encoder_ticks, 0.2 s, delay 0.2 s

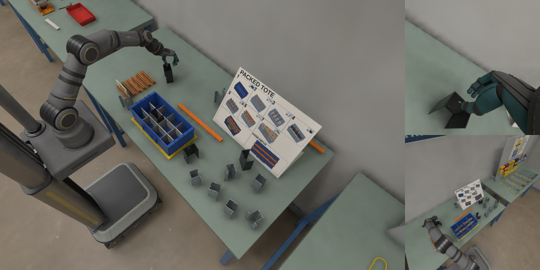R joints -13 43 -1 77 -38 36 65, 639 68 110, 0 0 -100, 89 -45 0, 20, tips 13 23 105, 17 55 105, 3 56 105. Torso joints 585. Base. Camera 78 -789 1031, 36 38 -85, 74 -68 0
1902,2540,2037,2920,1613,2459,2793,20,13,23,105,17,55,105,3,56,105,585,0,0,2048

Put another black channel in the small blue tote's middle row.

1901,2542,2034,2924,1612,2453,2797,20,13,22,104,17,56,105,3,55,105,585,0,0,2048
